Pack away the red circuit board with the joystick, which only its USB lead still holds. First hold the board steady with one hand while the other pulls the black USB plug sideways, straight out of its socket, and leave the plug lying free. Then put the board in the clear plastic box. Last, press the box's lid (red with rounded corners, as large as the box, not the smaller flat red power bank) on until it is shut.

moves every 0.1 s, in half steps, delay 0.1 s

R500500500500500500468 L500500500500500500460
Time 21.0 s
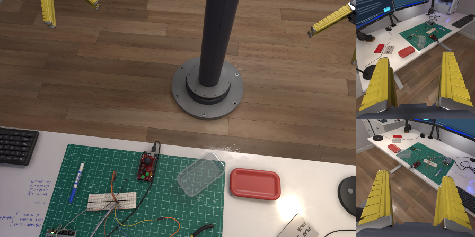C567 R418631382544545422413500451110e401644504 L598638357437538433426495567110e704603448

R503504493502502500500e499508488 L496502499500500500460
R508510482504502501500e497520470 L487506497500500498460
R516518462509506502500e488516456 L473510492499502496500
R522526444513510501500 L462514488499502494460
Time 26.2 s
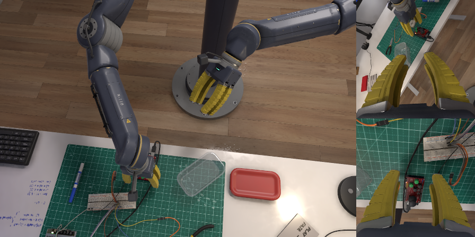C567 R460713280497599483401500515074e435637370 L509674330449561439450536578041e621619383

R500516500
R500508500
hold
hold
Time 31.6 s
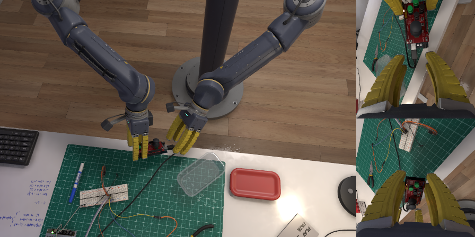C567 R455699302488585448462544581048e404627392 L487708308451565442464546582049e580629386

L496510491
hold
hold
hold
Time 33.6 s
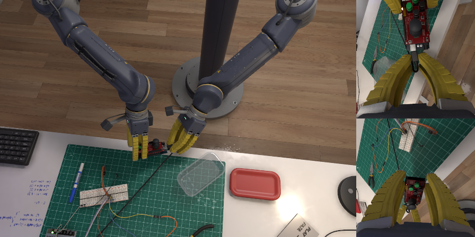C567 R455699302489585448463545581048e404627392 L486710306450565442465546582010e575630388

hold
L507500503
L513502503
L517504504
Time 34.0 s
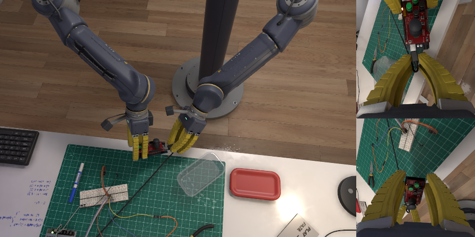C567 R456699302489585448463545581048e404627392 L487710307450565442465546582010e576630388

L521506503
L526506504500498500500
L530508505
L530508505
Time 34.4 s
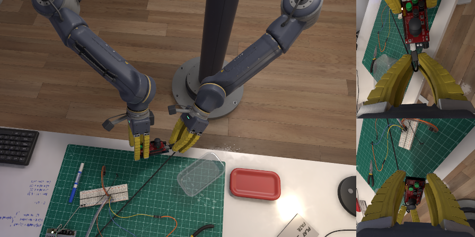C567 R457699302490585448462545581048e404628392 L488710308449564442465546582009e579631387

L526506504
L512500506
hold
R500498500
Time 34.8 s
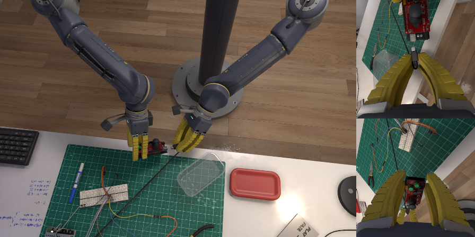C567 R455699302489585448462545581048e404627393 L492711308450564442465546581009e583632387

hold
R498498500
R491494498 L505502503497502497500
R485492495 L504502501495504495500
R485492495 L504500499490508492500
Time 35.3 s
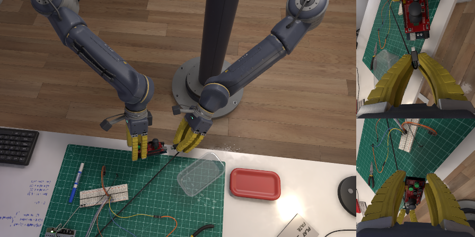C567 R455698302489585448462545581048e403627393 L492711308450564442466547581009e583632387

R489494496 L503498497485512487500
L503498495482514484500
R498498500 L503500493477516481500
L500500492477518481500
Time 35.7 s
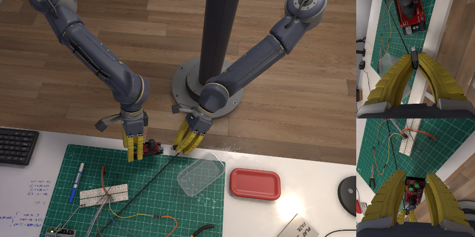C567 R452697301489585448462545581048e402626393 L492711306451562439477558578009e582632387

L498498492477518481500
L500498490477518481500
R500500500 L500500490475520481500
L498500490476520483500
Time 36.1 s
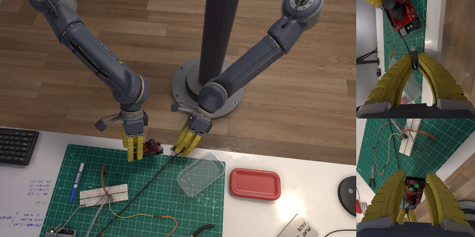C567 R452697301489585448462545581048e402626394 L492711304451559435497573568009e580632387

L496498491478518483500
L498498490477518481500
L498502490478518483500
L498506490480514486500
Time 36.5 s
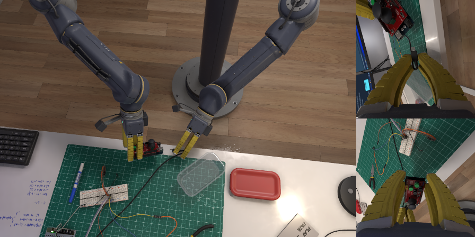C567 R452697301489585448462545581048e402626394 L491710302449554433518583553009e579634388

L499508494485512487500
L499512496490508492500
L502514498
L500510500
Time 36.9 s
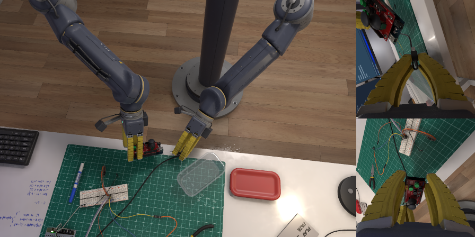C567 R452697301489585448462545581048e402626394 L491712300448551431530586541009e576637390

hold
hold
hold
hold
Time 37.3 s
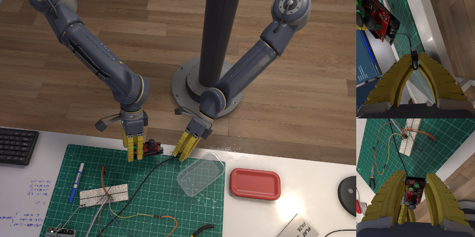C567 R452697301489585448462545581048e402626394 L491714300448550431530586540009e576639391

hold
hold
hold
hold
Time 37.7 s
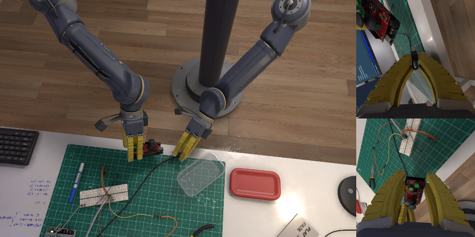C567 R452697301489585448462545581048e402626394 L491714300448550431530586541009e576639391

L500500500500500500530
hold
hold
hold
